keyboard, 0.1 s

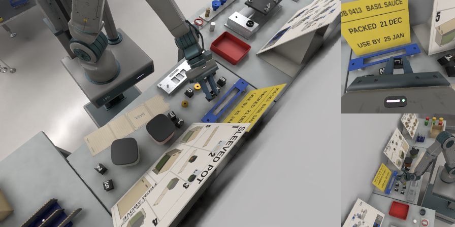R 165 605 360, 46 60 -65, -82 0 -58, 23. Camera 670, 1 91 41, 100 -1 0

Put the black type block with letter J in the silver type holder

> a5 r2 w7 e4 x23
